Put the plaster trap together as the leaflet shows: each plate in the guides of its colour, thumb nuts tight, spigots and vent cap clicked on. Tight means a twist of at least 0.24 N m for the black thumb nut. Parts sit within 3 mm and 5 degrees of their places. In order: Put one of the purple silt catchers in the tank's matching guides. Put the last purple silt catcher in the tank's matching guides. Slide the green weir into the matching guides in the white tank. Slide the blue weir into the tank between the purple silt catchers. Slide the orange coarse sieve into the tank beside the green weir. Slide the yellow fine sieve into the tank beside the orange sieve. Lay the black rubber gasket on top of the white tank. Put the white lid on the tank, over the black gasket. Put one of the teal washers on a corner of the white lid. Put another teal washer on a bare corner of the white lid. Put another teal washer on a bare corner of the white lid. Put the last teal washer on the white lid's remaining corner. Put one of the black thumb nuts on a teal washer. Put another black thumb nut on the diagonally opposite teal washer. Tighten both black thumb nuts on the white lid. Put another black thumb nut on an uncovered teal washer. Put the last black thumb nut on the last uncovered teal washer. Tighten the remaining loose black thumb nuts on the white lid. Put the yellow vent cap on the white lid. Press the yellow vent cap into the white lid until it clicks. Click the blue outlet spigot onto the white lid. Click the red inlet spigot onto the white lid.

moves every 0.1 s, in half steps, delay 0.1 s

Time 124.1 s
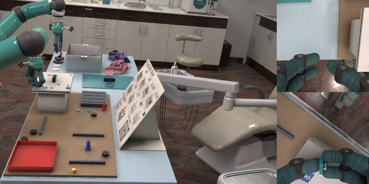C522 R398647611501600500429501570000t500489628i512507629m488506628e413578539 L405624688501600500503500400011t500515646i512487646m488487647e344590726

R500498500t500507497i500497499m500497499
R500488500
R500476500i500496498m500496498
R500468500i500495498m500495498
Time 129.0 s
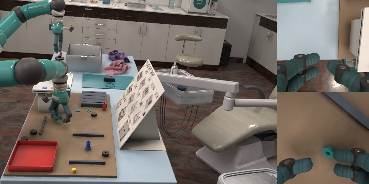C522 R433672583504600496428505570027t500477629i512522631m488522631e417596513 L405624688501600500503500400011t500515646i512487646m488487647e344590726

R500492500
hold
hold
R486504501t500502500i500498500m500497500
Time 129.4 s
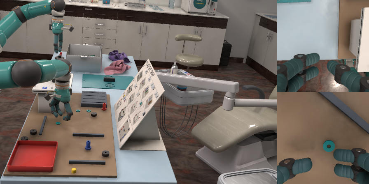C522 R432670583500600500428500570027t500477629i512522631m488522631e417596512 L405624688501600500503500400011t500515646i512487646m488487647e344590726

R472506500t500503499i500498499m500498499
R478504501t500502500i500498500m500497500
Rt500502499i500498499m500499499
Rt500504499i500497499m500497499
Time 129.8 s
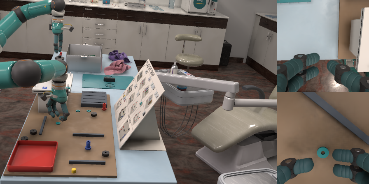C522 R429671583500600500428500570024t500479629i512520630m488520630e417596511 L405624688501600500503500400011t500515646i512487646m488487647e344590726

Rt500498500i500500501m500500501
R500502500t500501500i500499500m500498500
R500514500t500498502i500501501m500501501
R502528500t500500501
R502534500t500499501e504510502
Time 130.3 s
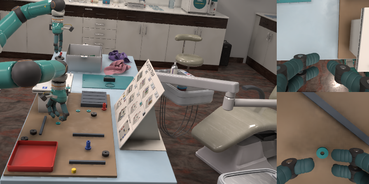C522 R429673583500600500428500570021t500480629i512519630m488519630e417598512 L405624688501600500503500400011t500515646i512487646m488487647e344590726

R500530500t500504500i500496500m500496500
R500516500502500500500t500505500i500495500m500495500
Rt500505500i500495500m500495500
Ri500495500m500495500
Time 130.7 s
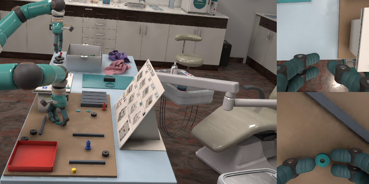C522 R429677583500600500428500570016t500483629i512516630m488516630e418599512 L405624688501600500503500400011t500515646i512487646m488487647e344590726

Rt500503500i500495500m500495500
Ri500495500m500495500
R498502500t500503500i500495500m500495500
R500500500t500500499i500499499m500499499
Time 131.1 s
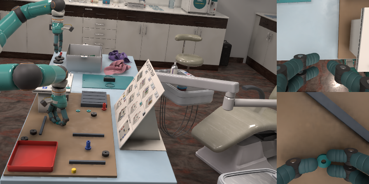C522 R429677583500600501428500570010t500485630i512512631m488512631e418599512 L405624688501600500503500400011t500515646i512487646m488487647e344590726

R500500498t500503497i500497498m500497498
R500498498t500506495i500495496m500495496
R500496500
R500490500t500508497i500494497m500494497
R500482500
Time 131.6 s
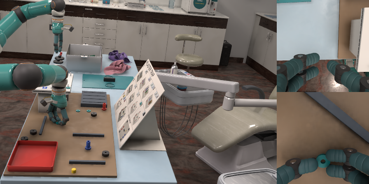C522 R429677583500600500428500570009t500485629i512512630m488511630e418599512 L405624688501600500503500400011t500515646i512487646m488487647e344590726

R500474500
R500464500
R500444500
R498422502
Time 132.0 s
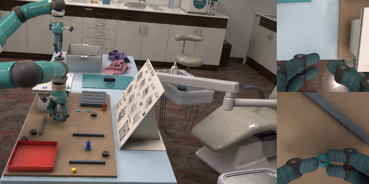C522 R429671583500600501428500570009t500485630i512512631m488512631e417596511 L405624688501600500503500400011t500515646i512487646m488487647e344590726

R489402513
R474396527
R453414549e490446541
R432438570
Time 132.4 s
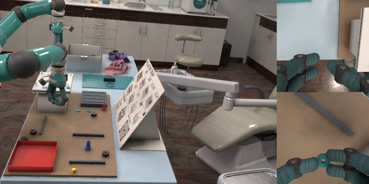C522 R426652586500600501428500570009t500485630i512512631m488512631e414587512 L405624688501600500503500400011t500515646i512487646m488487647e344590726

R421456582
R419462584
R421466580
R426470574
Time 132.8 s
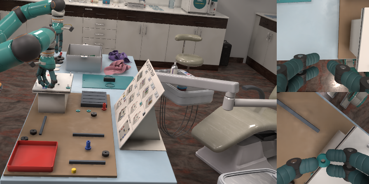C522 R410641602500600500428500570009t500485630i512512631m488512631e413578528 L405624688501600500503500400011t500515646i512487646m488487647e344590726

R447490555
R468510534
R487514513
hold
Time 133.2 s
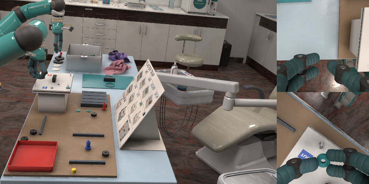C522 R398638615500600500428500570009t500485630i512512631m488512631e411574541 L405624688501600500503500400011t500515646i512487646m488487647e344590726

hold
R500500500
R500502500
R498508492498500500500
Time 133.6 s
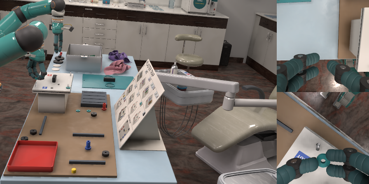C522 R398639615500600500428500570009t500485630i512512631m488512631e411575541 L405624688501600500503500400011t500515646i512487646m488487647e344590726

R499514482496500498500
R499514484
R499514490498500498500
R498516496
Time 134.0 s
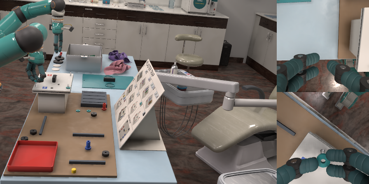C522 R398642612501600499428502570009t500485630i512512631m488512631e412575540 L405624688501600500503500400011t500515646i512487646m488487647e344590726

R500516498
R500520500
R500524500
R498516500
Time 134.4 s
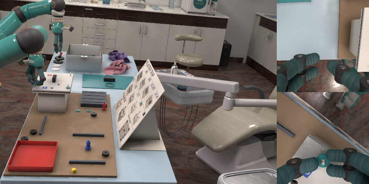C522 R398646612502600498428503570009t500485630i512512631m488512631e413577541 L405624688501600500503500400011t500515646i512487646m488487647e344590726

hold
R500500500
hold
Rt500506496i500495497m500495497
Rt500502499i500498499m500498499
Rt500499500i500501500m500501500
Rt500498500i500502500m500502500
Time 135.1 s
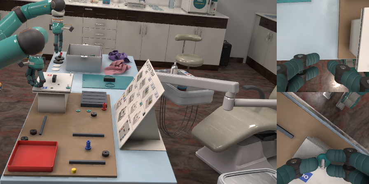C522 R397647612502600498428502570009t500485630i512512631m488512631e413577541 L405624688501600500503500400011t500515646i512487646m488487647e344590726

Rt500496500i500504500m500504500
Rt500496500i500505500m500506500
Rm500504500
hold
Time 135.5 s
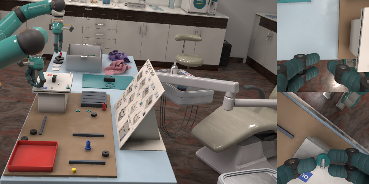C522 R397647612502600498428502570017t500482630i512516631m488516631e413577541 L405624688501600500503500400011t500515646i512487646m488487647e344590726

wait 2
R500498500
R500484500
R500472500
R500478500
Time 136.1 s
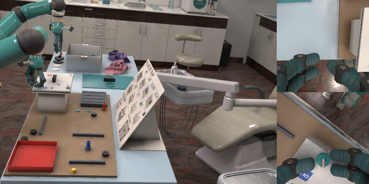C522 R398645612502600498428502570019t500481630i512517631m488517631e412576540 L405624688501600500503500400011t500515646i512487646m488487647e344590726

hold
hold
hold
Lt500503501i500497501m500497501
Lt500517505i500482505m500483505
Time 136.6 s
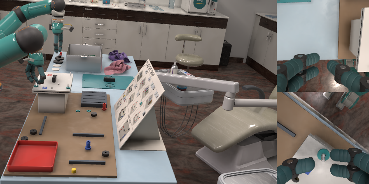C522 R397643612502600498428502570019t500481630i512517631m488517631e412575540 L405624688501600500503500400011t500515646i512487647m488486647e344590726

Lt500539506i500465505m500462505
Lt500549501i500449501m500453501
Lt500545495i500458496m500455495
Li500470494m500471494
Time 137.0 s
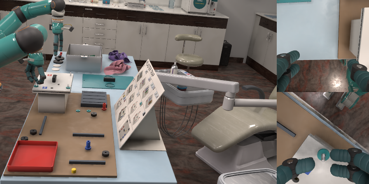C522 R397643612502600498428502570019t500481630i512517631m488517631e412575540 L405624688501600500503500400091t500556651i512447652m488448652e344590726

hold
hold
hold
R503482488 L513504481500496502500t500492500i500508500m500508500
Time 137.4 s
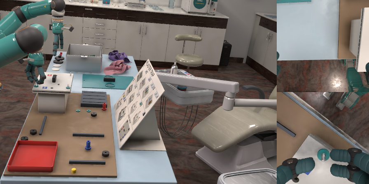C522 R397643612502600498428502570019t500481630i512517631m488517631e412575540 L405624688501600500503500400126t500575646i512427647m488427647e344590726

R508464468 L526510459500492502500t500488500i500512500m500512500
R520460433 L542518434500490502500i500512500m500511500
R528466401 L551522417502486504500t500491499i500511499m500510499e580484468
R530470388 L557524407502484504500t500493500i500511500m500511500e591484457
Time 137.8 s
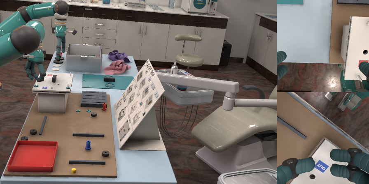C522 R401635599502600499428502570019t500481630i512517631m488517631e410573525 L413627676498600500510500401105t500562646i512440647m488440647e358588721

R530470390500500502500 L562524403500484502500t500494500i500511500m500511500e593486447
R523476411500500502500 L562528403500482502500t500494500i500512500m500512500e591492441
R518482435 L562526403500482502500t500493500i500512496m500511497e590494433
R510490465 L562528403500482504500t500493499i500512491m500511492e586498427
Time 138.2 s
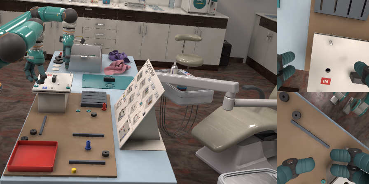C522 R406630580501600499428501570019t500481630i512517631m488517631e406575508 L424632657496600500522501402086t500555646i512452647m488452647e373586712

L562526403502484504500t500492500i500513485m500512487
L561526405502484502500t500491498i500511488m500512487
L562528403500484502500t500491494i500511492m500511491
L559532405500482502500t500491490i500510497m500511495
